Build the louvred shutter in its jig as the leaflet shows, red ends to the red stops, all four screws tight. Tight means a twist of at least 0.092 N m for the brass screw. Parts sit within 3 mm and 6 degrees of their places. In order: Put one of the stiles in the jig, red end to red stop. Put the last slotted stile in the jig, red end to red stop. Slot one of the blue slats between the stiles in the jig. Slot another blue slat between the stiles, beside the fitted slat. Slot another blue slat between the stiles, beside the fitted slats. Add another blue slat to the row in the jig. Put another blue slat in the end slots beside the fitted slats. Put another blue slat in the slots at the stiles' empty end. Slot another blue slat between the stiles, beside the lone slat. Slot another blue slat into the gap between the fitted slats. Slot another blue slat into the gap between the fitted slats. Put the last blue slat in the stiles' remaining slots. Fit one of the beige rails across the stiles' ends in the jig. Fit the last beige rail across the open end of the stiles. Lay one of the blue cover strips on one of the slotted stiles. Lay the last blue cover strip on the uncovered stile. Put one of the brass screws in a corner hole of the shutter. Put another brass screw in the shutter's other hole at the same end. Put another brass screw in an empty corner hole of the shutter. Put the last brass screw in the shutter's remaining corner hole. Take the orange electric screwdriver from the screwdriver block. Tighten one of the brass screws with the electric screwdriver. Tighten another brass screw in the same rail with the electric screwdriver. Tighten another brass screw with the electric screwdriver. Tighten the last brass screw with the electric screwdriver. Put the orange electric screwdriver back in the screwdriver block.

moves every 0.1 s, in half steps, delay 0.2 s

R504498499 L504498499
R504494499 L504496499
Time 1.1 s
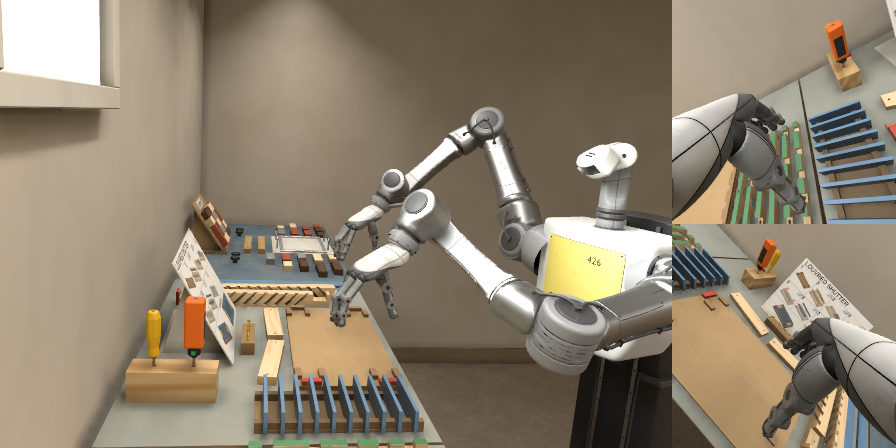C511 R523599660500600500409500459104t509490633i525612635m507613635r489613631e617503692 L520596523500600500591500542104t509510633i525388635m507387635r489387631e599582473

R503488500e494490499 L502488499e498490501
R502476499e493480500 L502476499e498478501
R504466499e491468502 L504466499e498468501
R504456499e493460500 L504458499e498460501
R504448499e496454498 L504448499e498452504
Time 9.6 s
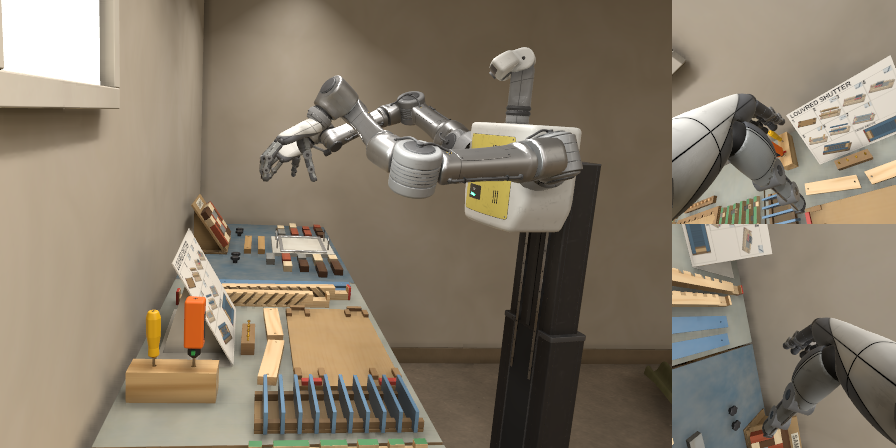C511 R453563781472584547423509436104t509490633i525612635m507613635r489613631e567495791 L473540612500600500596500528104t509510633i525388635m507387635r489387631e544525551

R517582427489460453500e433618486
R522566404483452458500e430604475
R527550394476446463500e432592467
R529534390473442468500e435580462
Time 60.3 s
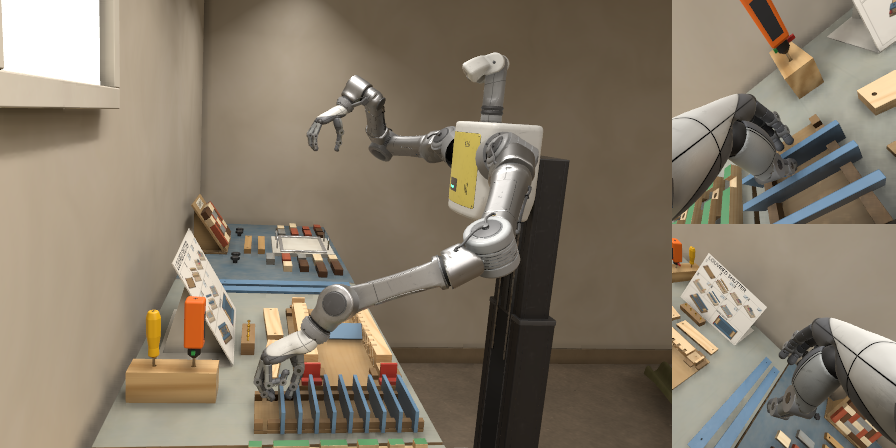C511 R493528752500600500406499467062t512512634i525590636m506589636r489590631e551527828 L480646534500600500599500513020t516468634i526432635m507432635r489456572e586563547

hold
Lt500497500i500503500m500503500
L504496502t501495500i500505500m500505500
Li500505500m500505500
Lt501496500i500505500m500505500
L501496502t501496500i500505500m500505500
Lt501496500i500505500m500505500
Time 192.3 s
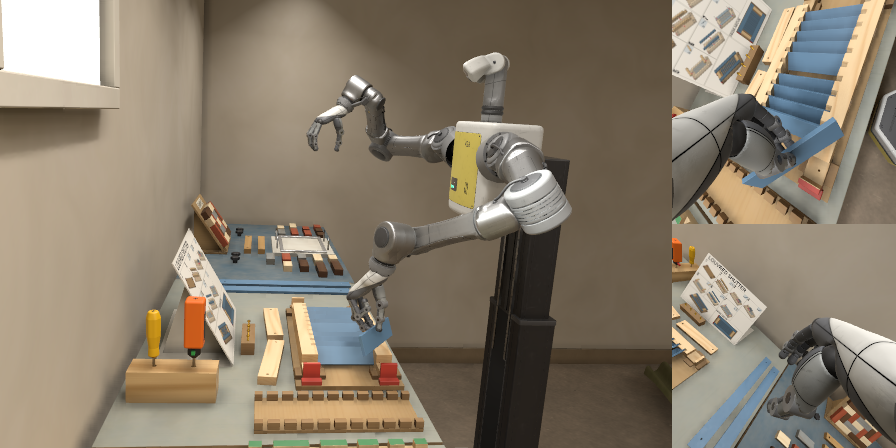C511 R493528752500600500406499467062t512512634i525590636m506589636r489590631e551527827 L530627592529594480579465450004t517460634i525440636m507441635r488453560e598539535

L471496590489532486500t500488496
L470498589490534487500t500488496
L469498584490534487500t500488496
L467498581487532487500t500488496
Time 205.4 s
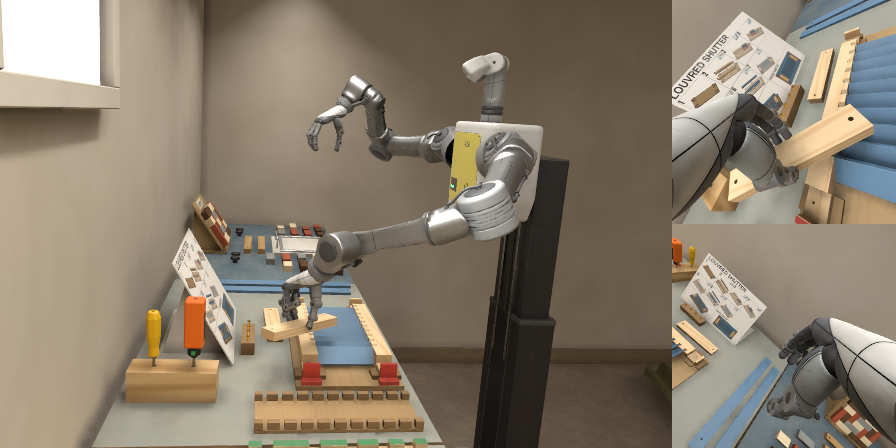C511 R493528752500600499406499467062t512512634i525590636m506589636r489590631e551527828 L489626589499600500574501433040t514478634i526423635m506422635r489453560e582540540

L555508483502538499500t501479495
L554512481502538499500t501479495
L554512481502538499500t501479495
L553514484499538498500t500479495
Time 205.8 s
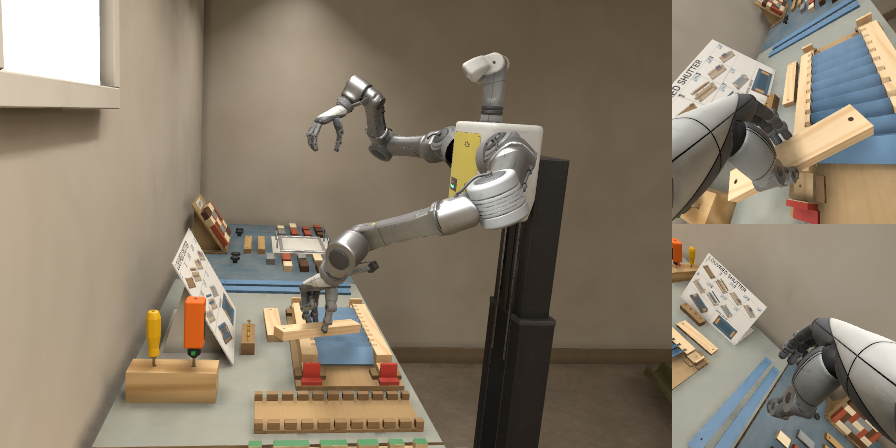C511 R493528752500600499406499467062t512512634i525590636m506589636r489590631e551527828 L500627585499600500554501416040t514478634i526423635m506422635r489453560e586537538

L555516486499538498500t500479495
L552518485500536497500t500479495e503506500
L546518487502532499500t500479495
L534520489502524499500t500479495
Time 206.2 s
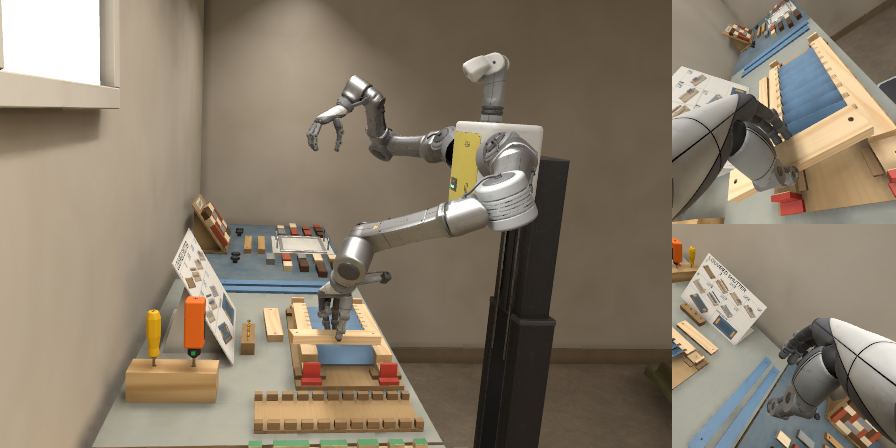C511 R493528752500600499406499467062t512512634i525590636m506589636r489590631e551527828 L510630582499600500530500405040t514478634i526423635m506422635r489453560e589538537

L527522492499518498500t500479495
L518520497499510498500t500479495
L508516501t500479495
L501512502t500479495
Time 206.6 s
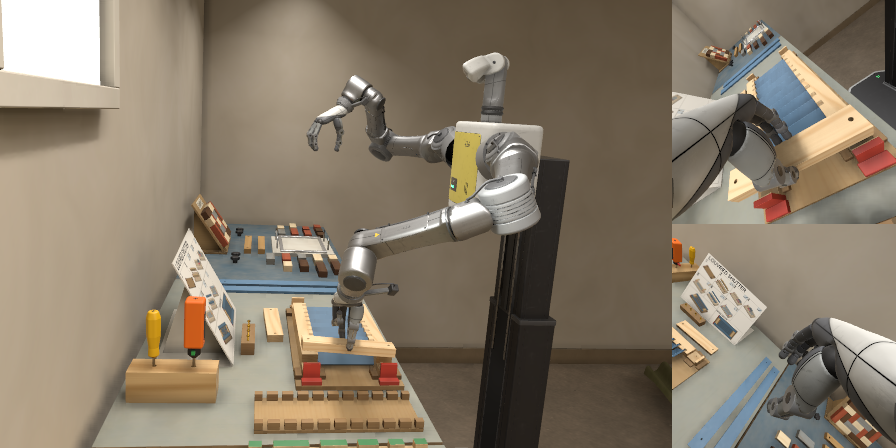C511 R493528752500600499406499467062t512512634i525590636m506589636r489590631e551527827 L517635580500600500514500401040t514478634i526423635m506422635r489453560e590540537

L501510502t500479495
Lt500479495
Lt500479495
Lt500479495
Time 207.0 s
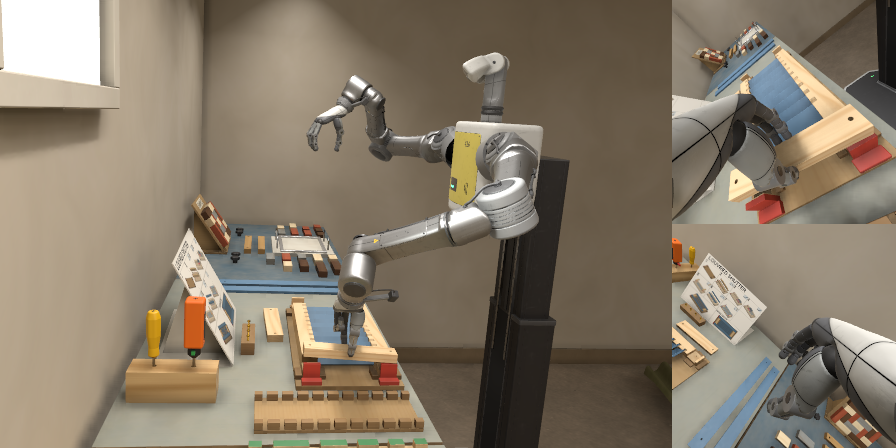C511 R493528752500600499406499467062t512512634i525590636m506589636r489590631e551527827 L517638580500600500513500401040t514478634i526423635m506422635r489453560e589541538

Lt500479495
Lt500479495
L498498501496498498500t500479495
L497498502494496495500t500479495
L495502504494496495500t500479495
L498508504498498497500t499479495
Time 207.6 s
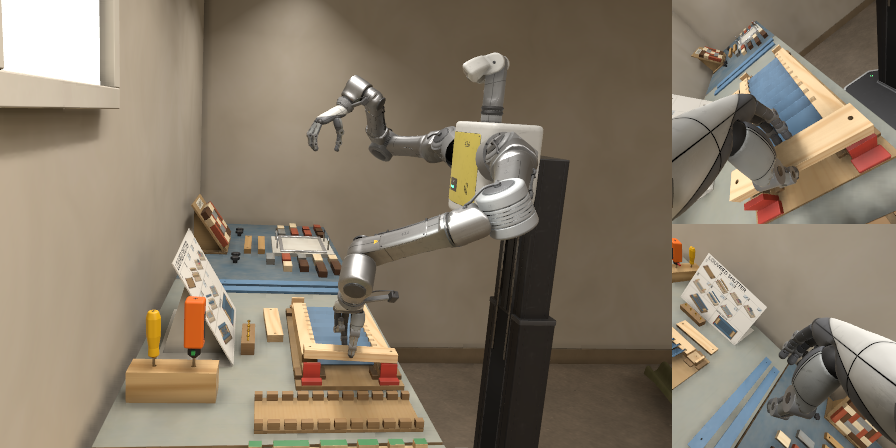C511 R493528752500600500406499467062t512512634i525590636m506589636r489590631e551527827 L517638580501600499514499401040t514478634i526423635m506422635r489453560e588541538

L501512504502498499500t499479495
L503512500507500500500t499479495
L503512498508500501500t499480495
L503516498508500501500t499480496m500510498
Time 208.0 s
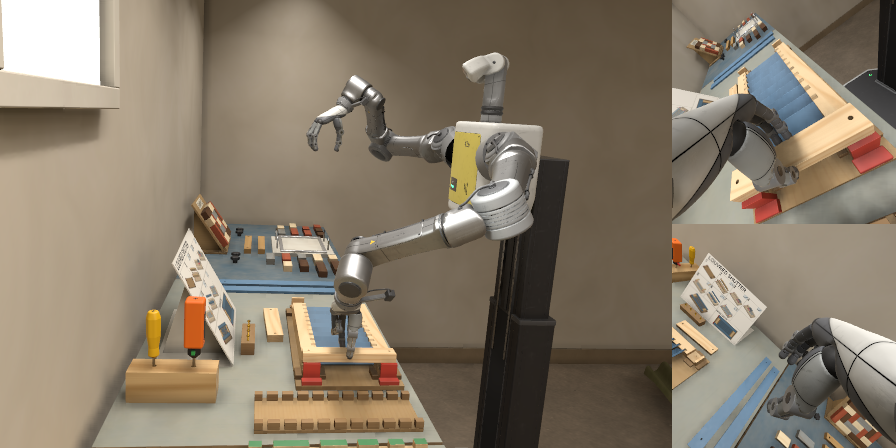C511 R493528752500600499406499467062t512512634i525590636m506589636r489590631e551527827 L516639580504600498516497401040t514478634i526423635m506422635r489453560e587543539

L503516498506500501500t499480496
L503516498t499480496m500511497
L503518498503500500500t499481496
L503520498t499481496
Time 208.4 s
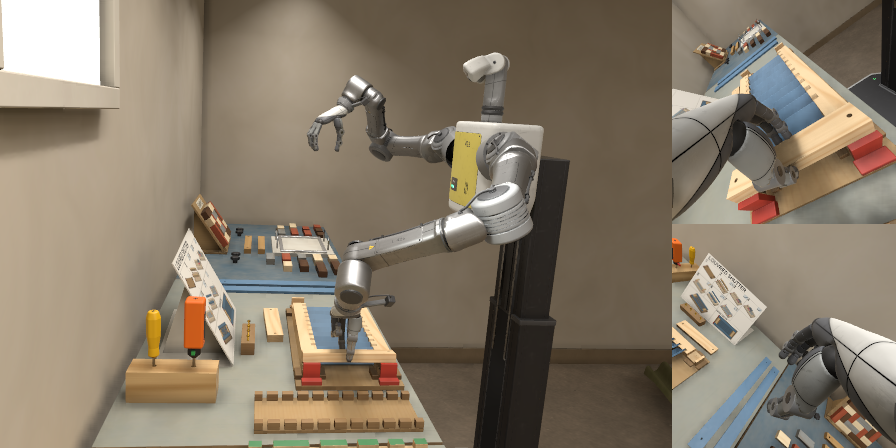C511 R493528752500600499406499467062t512512634i525590636m506589636r489590631e551527827 L516641581503600502516501401040t514477633i526422635m507421636r489453560e587545539

L502496499500500500500t499481496
Lt499480496
L502498499t499480496
L504500502503500500500t499479496
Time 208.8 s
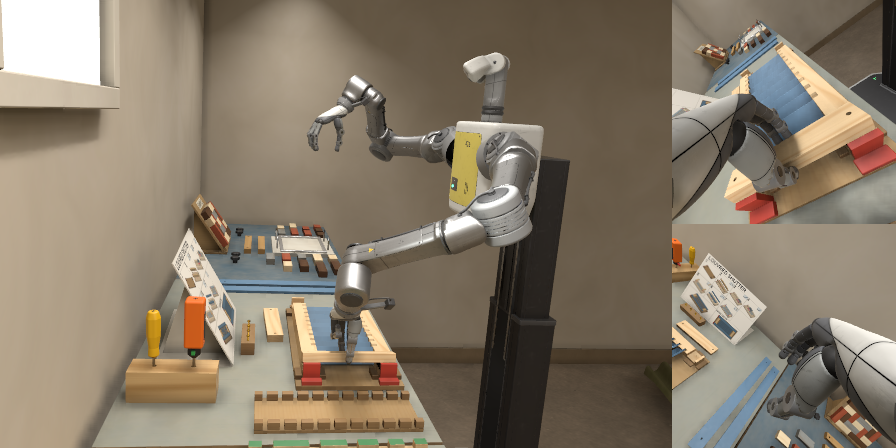C511 R493528752500600499406499467062t512512634i525590636m506589636r489590631e551527827 L516641580503600502516501401041t514479634i526422635m507421636r489453560e587545539

Lt499479496
Lt499479496
L503498500t499479495
L503496500t499479495
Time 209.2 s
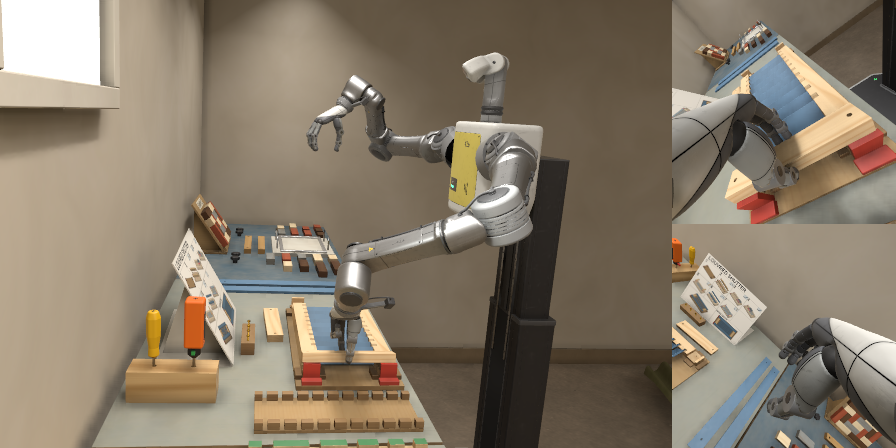C511 R493528752500600499406499467062t512512634i525590636m506589636r489590631e551527827 L516641580503600503516502401041t514479634i526422635m507421636r489453560e587545539

L503492500499500498500t499479495
L502488503493500498500t499479495
L503486508486500498500t499479495
L503488510479500499500t499479495
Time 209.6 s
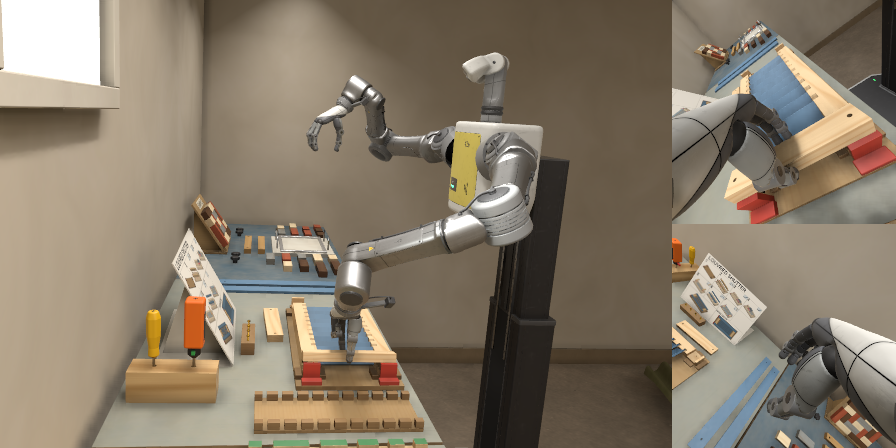C511 R493528752500600500406500467062t512512634i525590636m506589636r489590631e551527827 L516640580504600501516500401041t514479634i526422635m507421636r489453560e587544539

L501492512475500497500t499479495
L501496512473500498500t499479495
L501496512475500497500t499479495
L502494509482500499500t499479495
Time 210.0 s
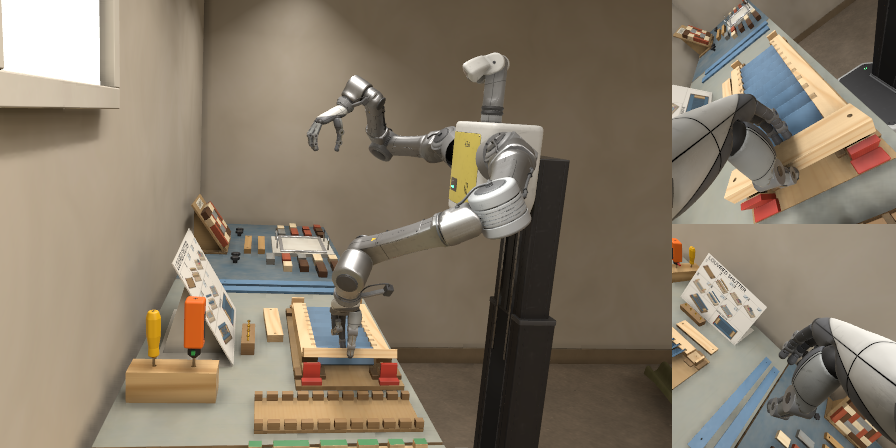C511 R493528752500600500406499467062t512512634i525590636m506589636r489590631e551527828 L516639582506599485516484403041t514479634i526422635m507421636r489453560e585541539

L502496506487500500500t499479495
Lt499479495
Lt499479495
Lt499479495
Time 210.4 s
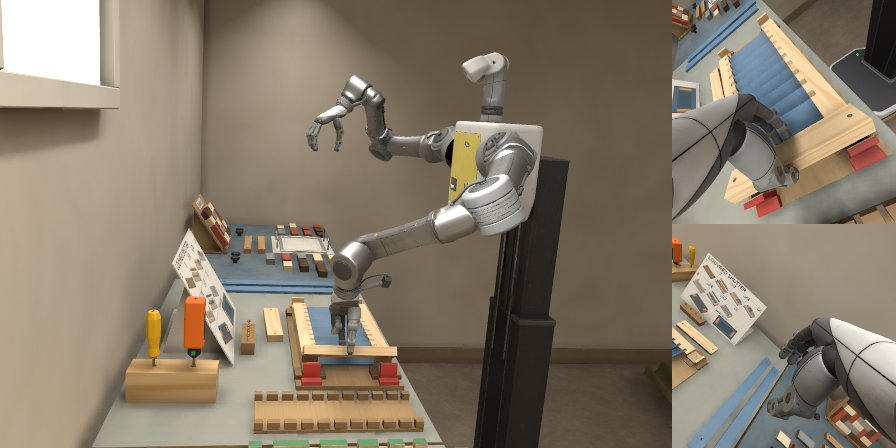C511 R493528752500600499406499467062t512512634i525590636m506589636r489590631e551527827 L516639583507597475516474405041t514479634i526422635m507421636r489453560e583540539

Lt499479495
Lt499479495
L502502499497500500500t499479495
L500506500t499479495
L500508503499498498500t499479495
L500510503502498499500t499479495
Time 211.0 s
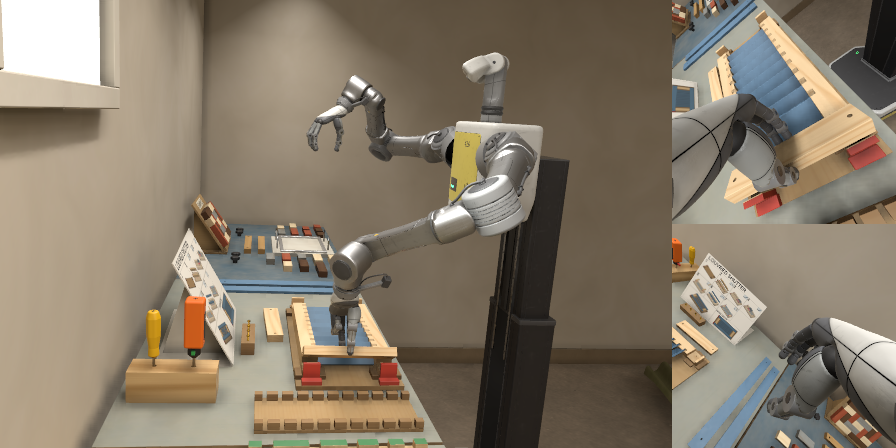C511 R493528752500600499406499467062t512512634i525590636m506589636r489590631e551527828 L516639582507596474516473405041t514479634i526422635m507421636r489453560e583540539

L502510503t499479495
L502510503506500501500t499478495i498509498
L501512502510500500500t500477496i499508499m500508498
L501514502511500501500t500476495i499506499
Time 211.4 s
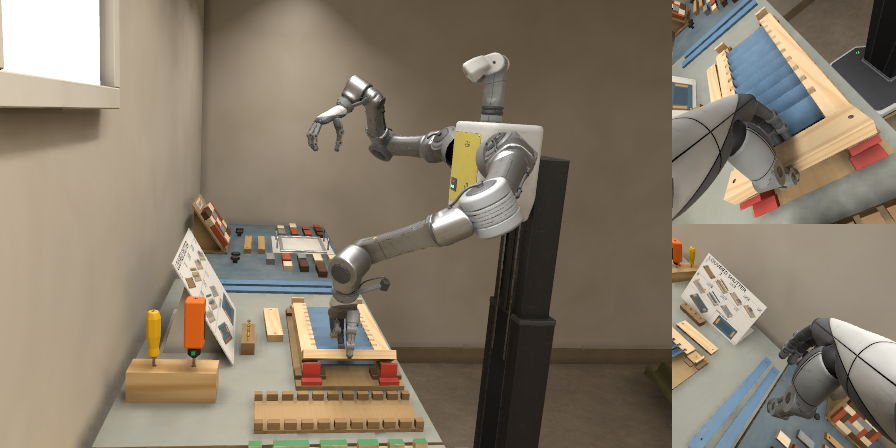C511 R493528752500600500406499467062t512512634i525590636m506589636r489590631e551527827 L516641582508597475516474405041t513481634i526424635m507424635r489453560e582542540

L502514503t500476495m500506498e494508505
L502514503503500500500t500476495
L501496504500500500500t500476495
Lt500476495
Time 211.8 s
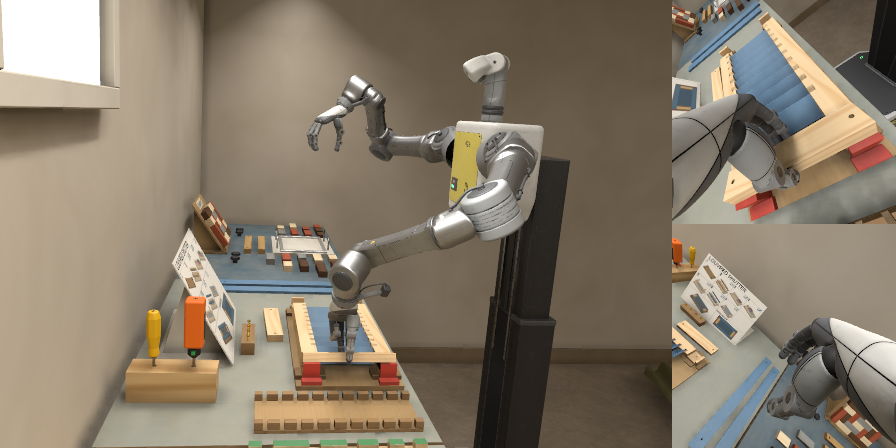C511 R493528752500600499406499467062t512512634i525590636m506589636r489590631e551526827 L516643582507598480517479404041t513482634i525425635m507425634r489453560e582543540

Lt500475495
L502500503t500476495
Lt500477495
Lt500477495
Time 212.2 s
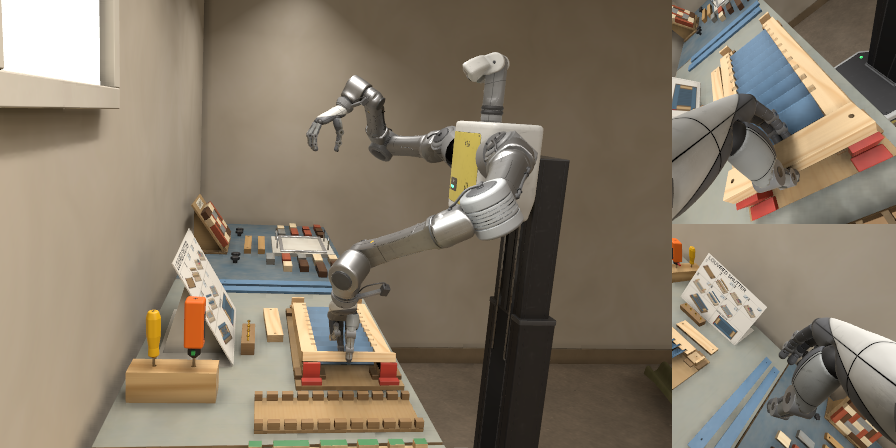C511 R493528752500600500406500467062t512512634i525590636m506589636r489590631e551527827 L516643582507598480517479404040t513481634i525425635m507424635r489453560e582542540

L502498506t500476495
L502494506t500477495
L505490506496500498500t500477495
L503486508490500497500t500476495
L503486510482502496500t500476495
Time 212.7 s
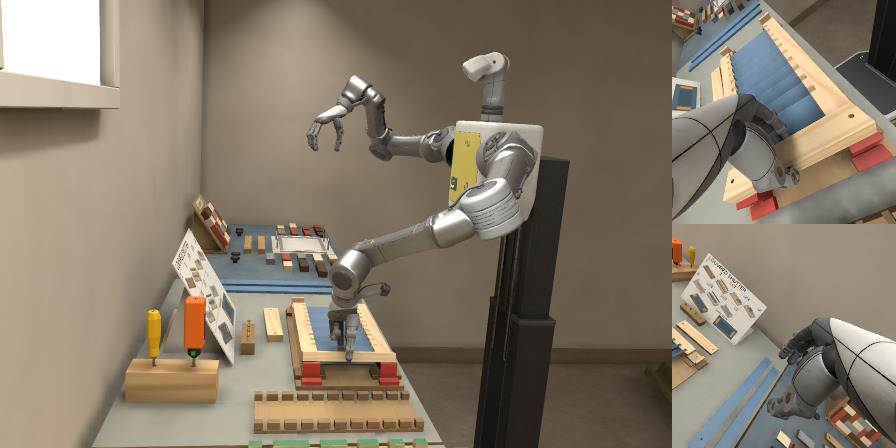C511 R493528752500600500406500467062t512512634i525590636m506589636r489590631e551527828 L516642582508598480517479404041t513481634i525424635m507424635r489453560e582542540

L501490512476502496500t500477495i499508499
L500496510476500496500t500478495m499508498
L500498507482500496500t500478495
L501498504489500499500t500477495
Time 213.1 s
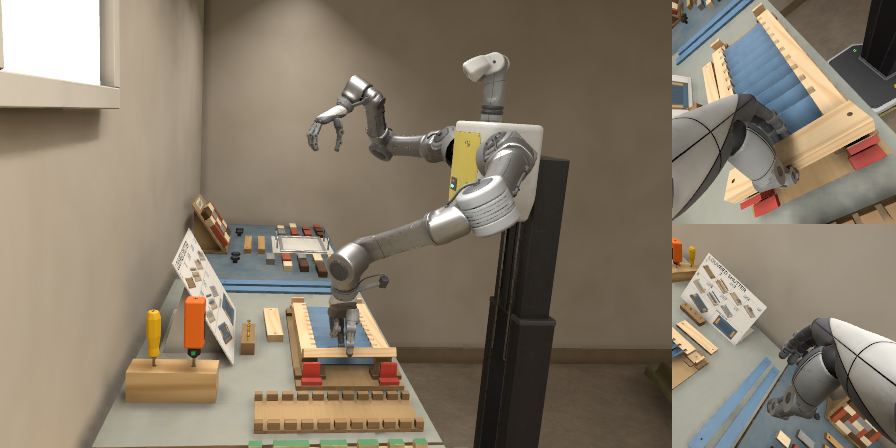C511 R493528752500600500406499467062t512512634i525590636m506589636r489590631e551526828 L516641583510595469515468407040t514479634i525423635m507423635r489453560e580541541

Lt500478495i500509498
Lt500478495
Lt499478495
Lt499478495
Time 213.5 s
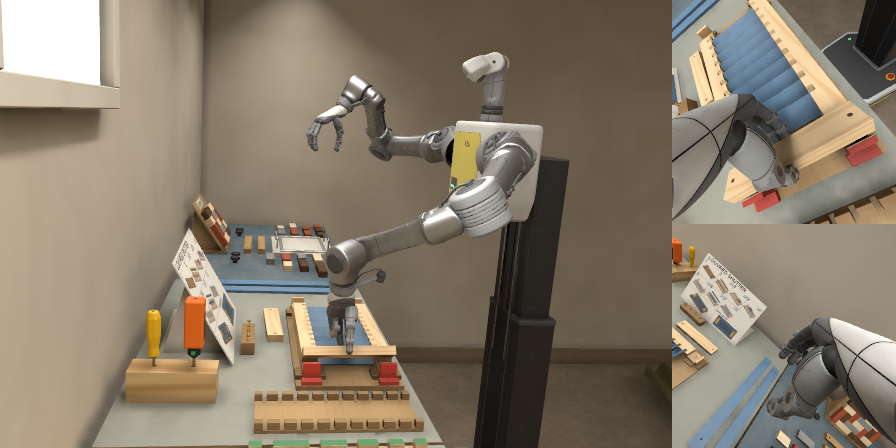C511 R493528752500600499406499467062t512512634i525590636m506589636r489590631e551527828 L516640583511591461515459410040t514479634i526423636m507422635r489453560e577542542

L504500502498500501500t499478495
L504502502496502501500t499478495
L504506502t499478495
L504508502t499478495
L504512502503500500500t499478495i499508498
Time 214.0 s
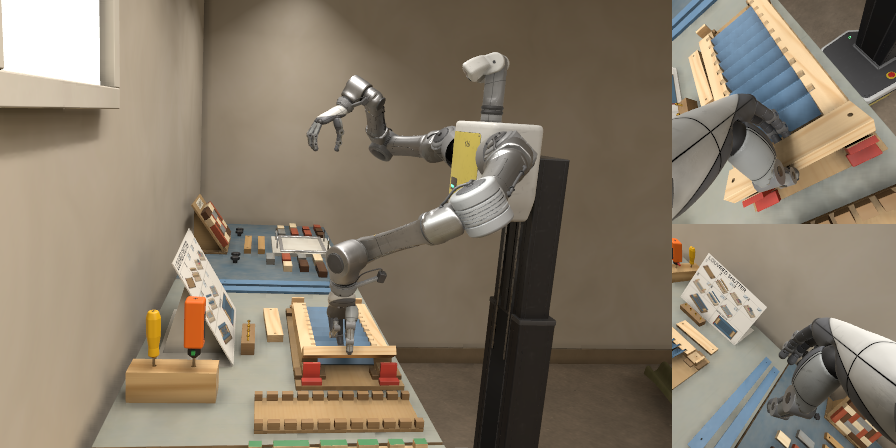C511 R493528752500600499406499467062t512512634i525590636m506589636r489590631e551527828 L516641583511591459515458411040t514479634i526424636m507423635r489453560e577542542

L504514502506500501500t500478495
L504514502508500501500t500477495i499506499m500506499
L502514503510500503500t500476495i499505499m500505499
L504514505508500501500t500476495i500504499m500504499
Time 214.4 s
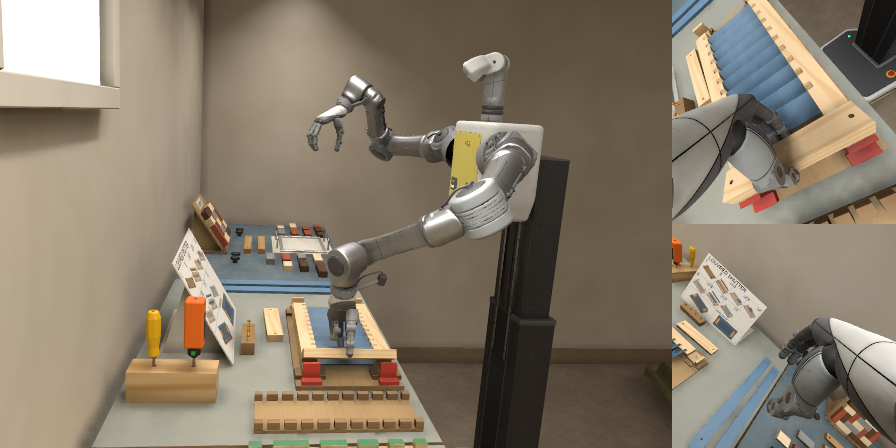C511 R493528752500600500406499467062t512512634i525590636m506589636r489590631e551527828 L516643583510591461515460410040t513482634i525426635m507425634r489453560e578543542

L502512506t500475495
L503514508t500475495
L502496503t500475495i499503500m500503499
Lt500475495
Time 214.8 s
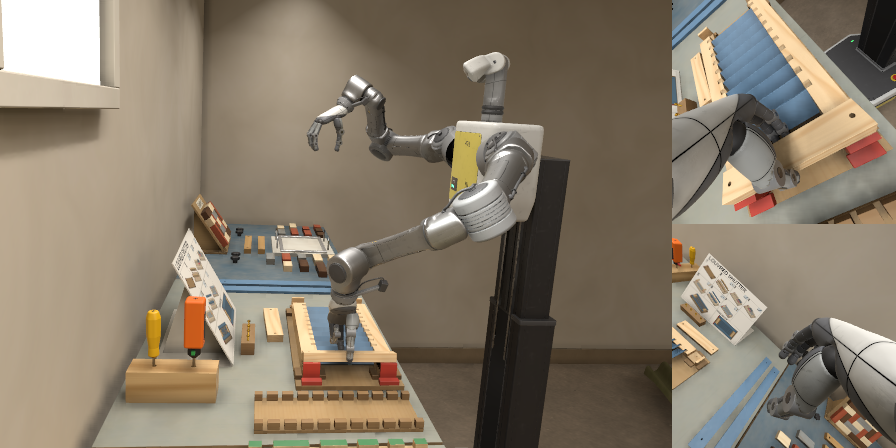C511 R493528752500600500406499467062t512512634i525590636m506589636r489590631e551527827 L516644582510593465516464408040t513483634i526427635m507426634r489453560e579544542

Lt500474495
L502498509t500476495i500506499m500505499
Lt500476495
Lt500476495
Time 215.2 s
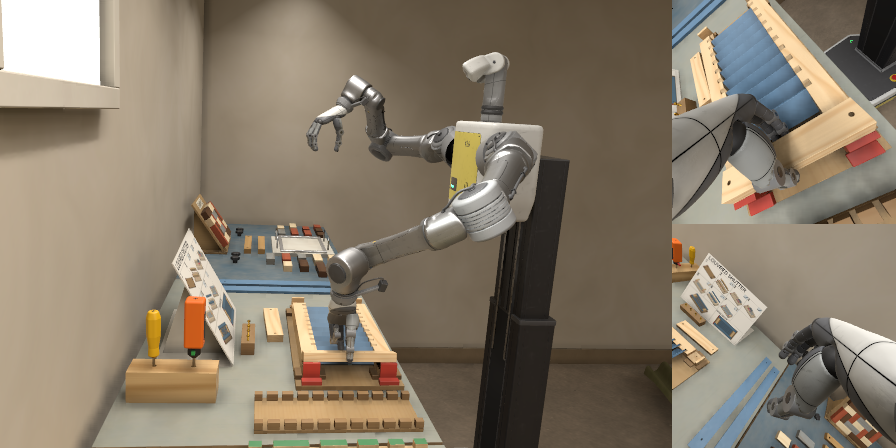C511 R493528752500600500406500467062t512512634i525590636m506589636r489590631e551527827 L516644582510593465515464408041t513481634i525425635m507424635r489453560e579544542

L503496510t500476495
L503492510t500476495
L503490510494500499500t500476495i499505499
L501488512486500498500t500476495
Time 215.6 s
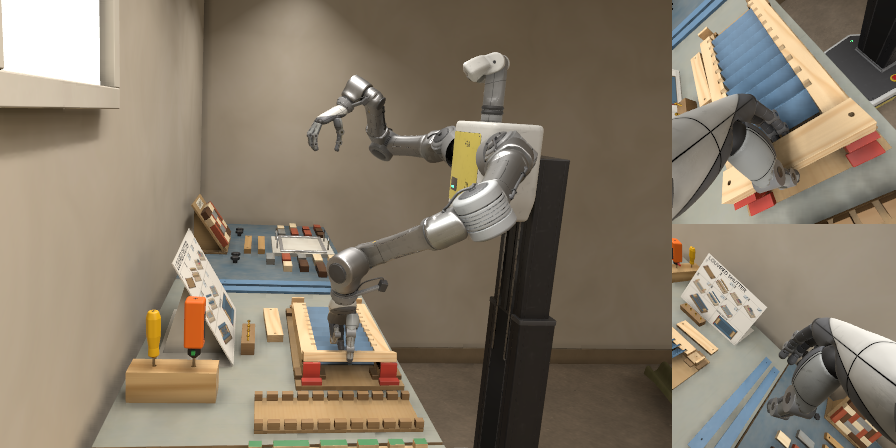C511 R493528752500600500406499467062t512512634i525590636m506589636r489590631e551527828 L516644582510593465515464408040t513481634i526425635m507424635r489453560e579544542

L501488512482500499500t500476495
L500490510484500499500t500476495m499506498
L500494507490500500500t500476494
Lt500477495i499507498
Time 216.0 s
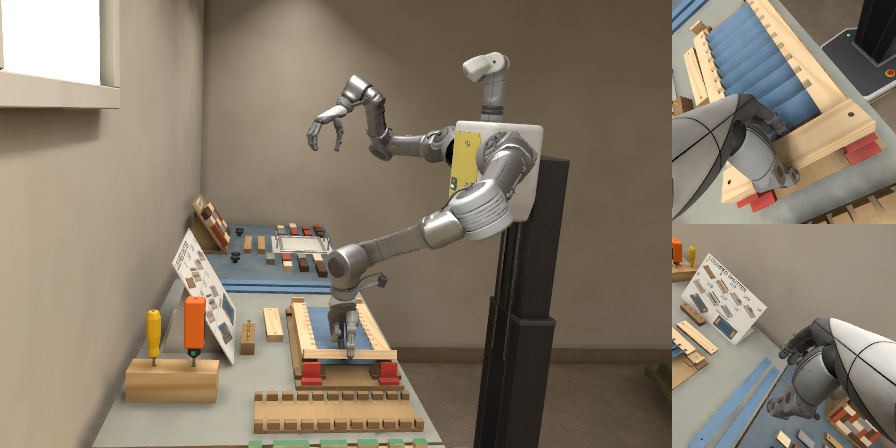C511 R493528752500600500406499467062t512512634i525590636m506589636r489590631e551526828 L516642582511589456515455412040t514480634i526424636m507424636r489453560e577543543

Lt500477495
Lt500478495
L500498507500500500500t500477495
Lt500477495
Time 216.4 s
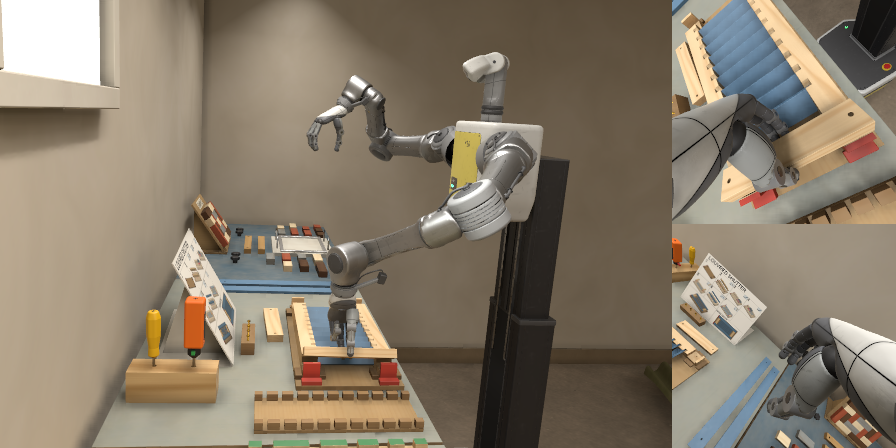C511 R493528752500600500406499467062t512512634i525590636m506589636r489590631e551527828 L516642582511588454515453413040t514480634i526424635m507423636r489453560e577544543

Lt500478495
L499500506502500499500t500478495
L498504507503500498500t500478495
L498506507503498498500t500477495
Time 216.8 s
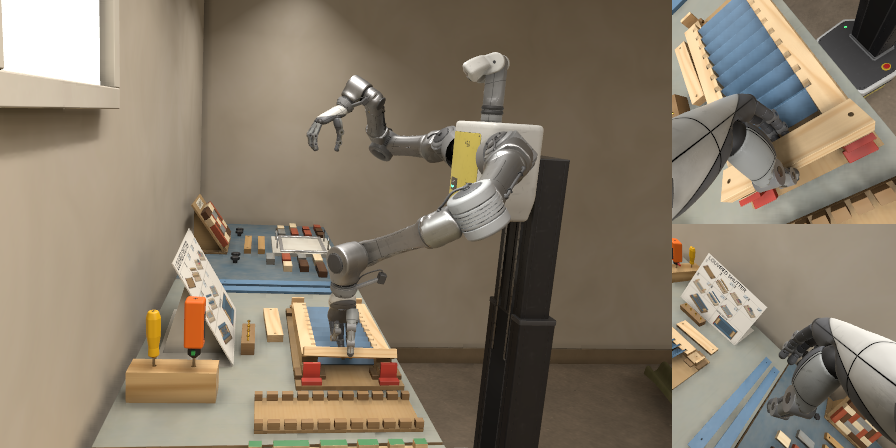C511 R493528752500600500406499467062t512512634i525590636m506589636r489590631e551527828 L516642582511588454515452413040t514480634i526424635m507423635r489453560e576544543

L498510507504498499500t500477495i499506499
L498512507506498498500t500476495m500505499
L498514507507500500500t500476495i500504499m500504499
L499514506508500501500t501475495m500503499
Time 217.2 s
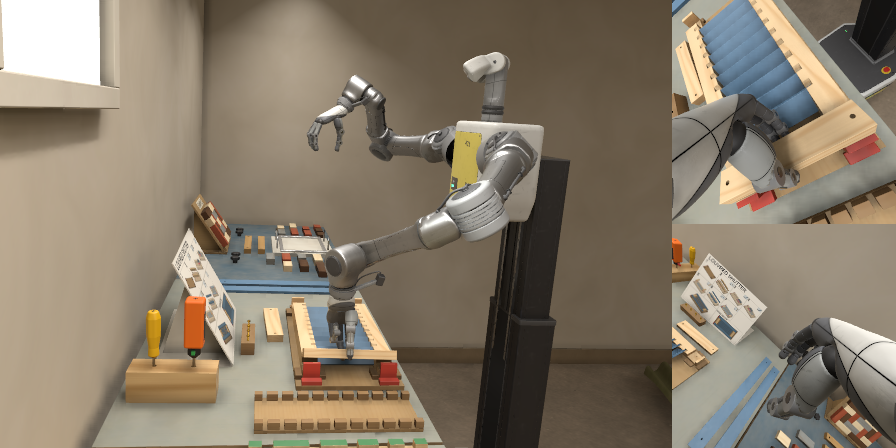C511 R493528752500600500406499467062t512512634i525590636m506589636r489590631e551527827 L516644583513589456515454412041t513482634i525426635m507425635r489453560e576544544

L498512507511500501500t501475495
L499512508t500475495i500502500
L500512510506502501500t500475495m500504499
L501512512t502475495i499504499
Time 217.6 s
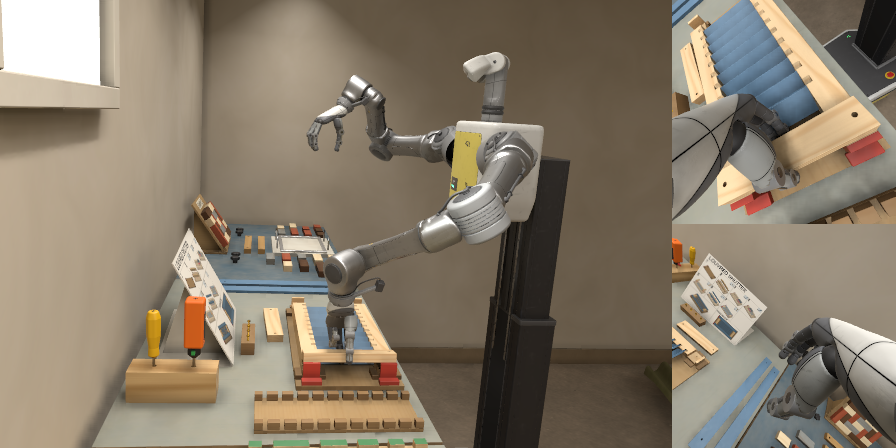C511 R493528751500600500406499467062t512512634i525590636m506589636r489590631e551527827 L516646582513591461516459410038t513482634i526429634m507428634r489453560e577546544

L501498502500500500500t502475495
Lt502475495
Lt502477496
L500496510t501480496i500503500
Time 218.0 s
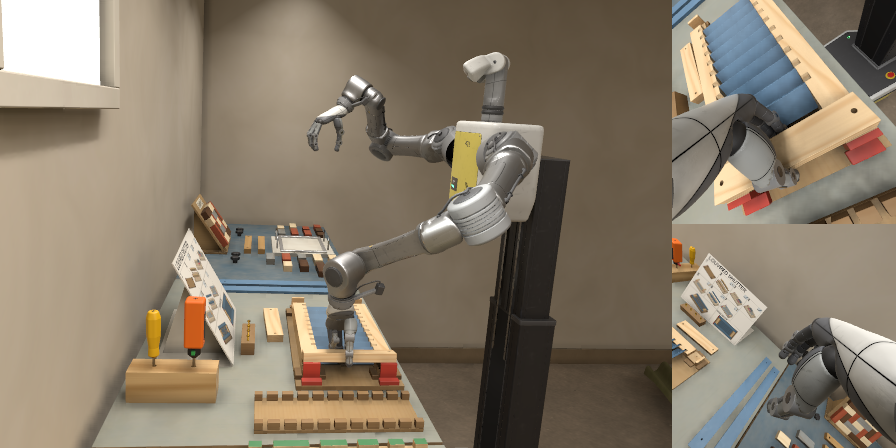C511 R493528751500600500406500467062t512512634i525590636m506589636r489590631e551527827 L516647581513591461515460410032t514479634i525431634m507431633r489453560e577546543

Lt501480496
Lt501480496i500503499
Lt501480496
L500494510t501480496
L501492512t501480495
L501488512498500501500t501480495
L500484513497500502500t501480496i499503499
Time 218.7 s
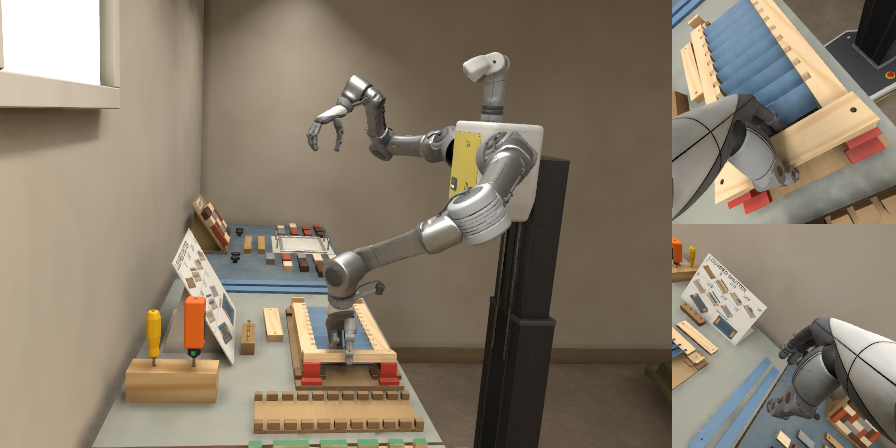C511 R493528752500600500406500467062t512512634i525590636m506589636r489590631e551527828 L516647581513591461515460410032t514479634i525431634m507431633r489453560e577546543

L501482512494498502500t501480496
L501484512492498503500t501481496i499504499
Lt501481496
Lt501482496m500501499
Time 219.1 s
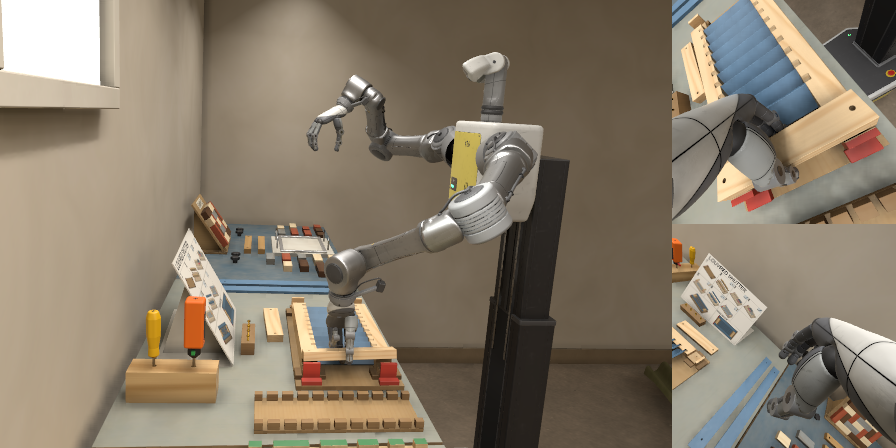C511 R493528751500600500406500467062t512512634i525590636m506589636r489590631e551526828 L516645581512591459516458411031t514478634i525430634m507431633r489453560e577545543

Lt501482496
Lt501482496i499505498
Lt501482496
L502496509504500502500t501482496
L502498506508500504500t501482496i500505499
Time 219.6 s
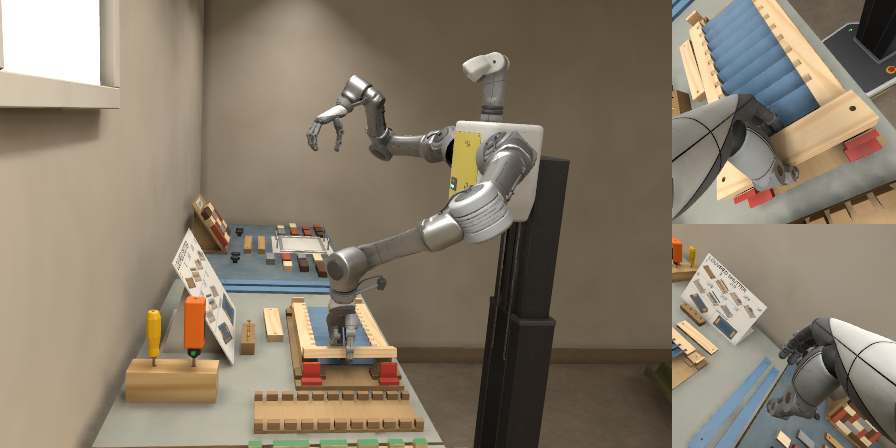C511 R493528752500600500406500467062t512512634i525590636m506589636r489590631e551527828 L516645581512590457517456412031t514477634i525430634m507431633r489453560e578545543

L501500504516500505500t501482496
L501502504525500506500t501482496
L500504503528500506500t501482496
L498504504526500505500t501482496
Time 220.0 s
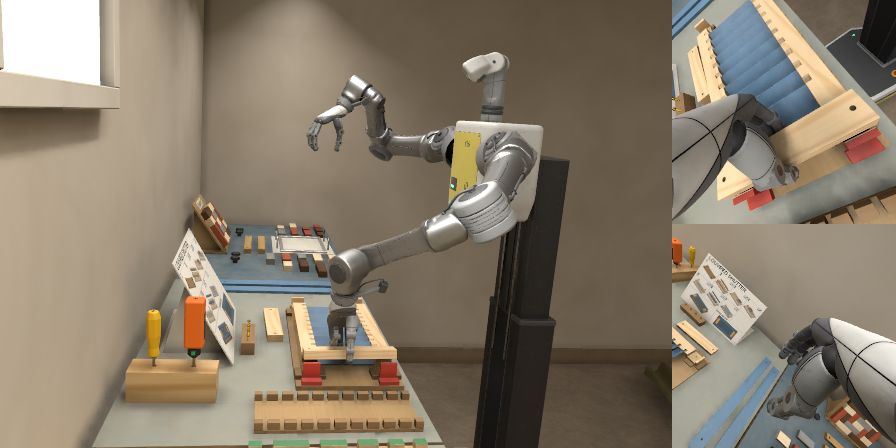C511 R493528752500600500406499467062t512512634i525590636m506589636r489590631e551527828 L516646581509594467518465408030t514477634i525431634m507432632r489453560e580544541

L499504506521500504500t500482496i499503499
L500502507514500502500t500482496
L500502507508500501500t500482496
Lt500482496
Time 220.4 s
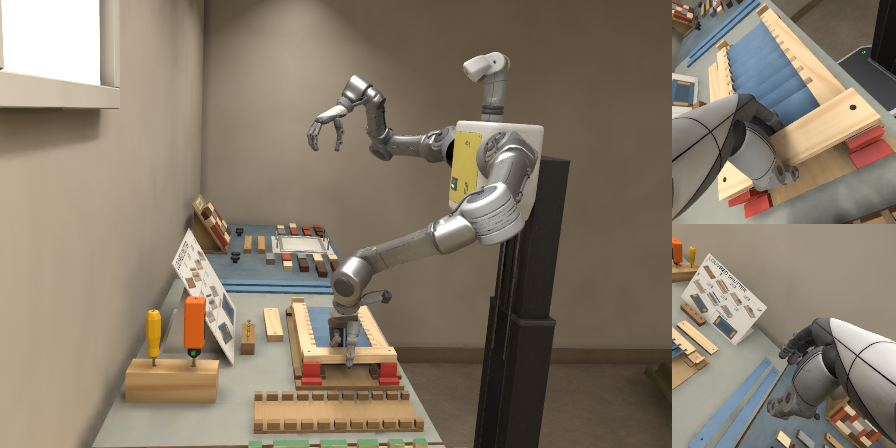C511 R493528752500600500406499467062t512512634i525590636m506589636r489590631e551527828 L516647581506598481519480404029t514477634i525432633m507432632r489453560e583545541

Lt500482496
Lt500482496
Lt500482496
Lt500486497i500501500m500498501
L500500510498500501500t499489498i500499501m500496502
L502502509497500502500t499492499i501498501
L502506509494500502500t500492499i501497501m500497501
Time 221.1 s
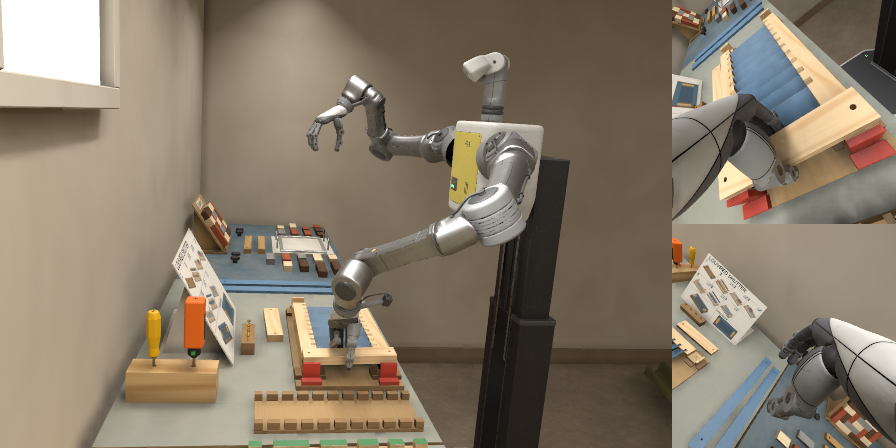C511 R493528752500600500406499467062t512512634i525590636m506589636r489590631e551527828 L516647581506598482519482404030t514477634i524431634m507431633r489453560e584545541

L502508509494500502500t500492498i500497500m500498500
L500508507t500493499m500498500
L501494502502500499500t500492499r500500501
Lt501492499i500499500
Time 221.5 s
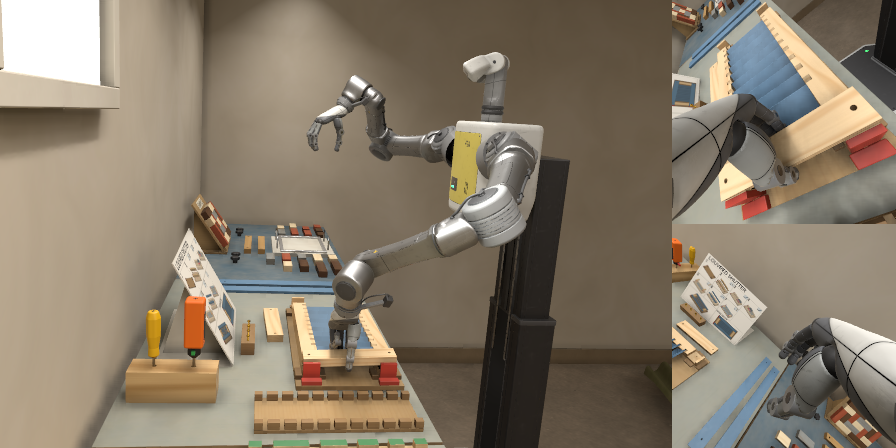C511 R493528752500600500406499467062t512512634i525590636m506589636r489590631e551527828 L516649581504598479519479404035t514479634i525428635m507427634r489453560e584546541

Lt500492499r500501501
Lt500493499
Lt500493499
Lt500494499
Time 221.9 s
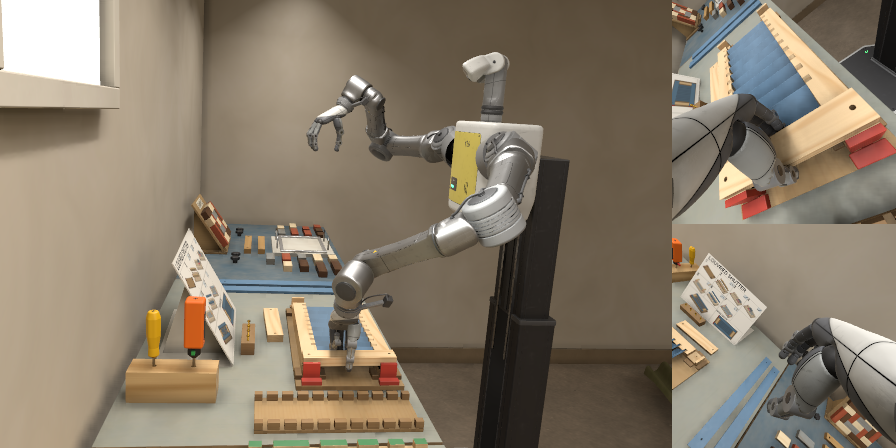C511 R493528752500600500406499467062t512512634i525590636m506589636r489590631e551527828 L516648581505598480519480404035t514478634i525427634m507426634r489454561e584546541

Lt500494499m500499500r500500501
Lt500495499
Lt500495499
Lt500495499r500500501
Lt500495499
Lt500495499i500499500
Lt500495499
Lt500495499
Lt500495499
Lt500495499r500501501
Li500500501
Lt500495500
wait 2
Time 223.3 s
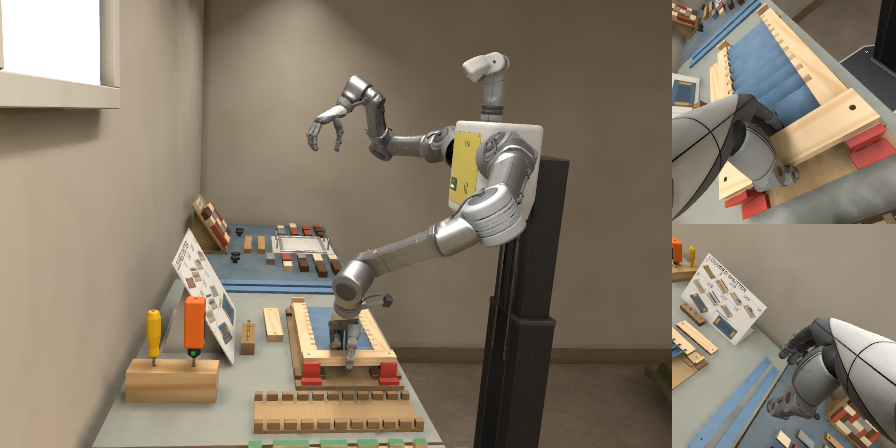C511 R493528752500600500406499467062t512512634i525590636m506589636r489590631e551527828 L516648581505598480519480404037t514478634i525426635m507425634r489455564e584546541

Lt500495499
Lt500495499
Lt500495499
Lt500495499
Lt500495499
Lt500495499
Lt500495499
Lt500495499
Lt500495499
Lt500495499
Lt500495499
Lt500495499
Lt500495500
hold
